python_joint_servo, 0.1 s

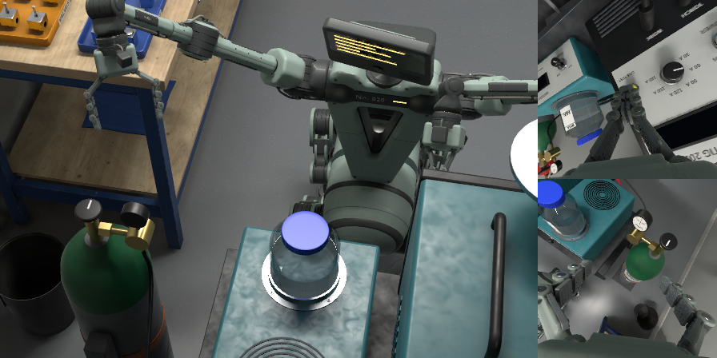R joints -31 137 74 25 -69 111 -34, 548 -501 1118, 54 25 -80, 41 -91 0, 116. L joints 152 53 -103 135 -93 81 63, 470 153 917, 82 0 -57, 19 95 27, 0. Torso joints 75. Camera 1672 39 2500, -59 -13 -79, -19 98 -2
right.servo_j([-0.540, 2.397, 1.286, 0.444, -1.198, 1.933, -0.598])
right.gripper.move(0.116)
left.servo_j([2.650, 0.930, -1.803, 2.364, -1.627, 1.420, 1.100])
left.gripper.move(0.000)
torso.move(0.075)

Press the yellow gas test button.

right.servo_j([-0.540, 2.396, 1.286, 0.446, -1.197, 1.932, -0.598])
left.servo_j([2.631, 0.940, -1.808, 2.419, -1.708, 1.415, 1.310])
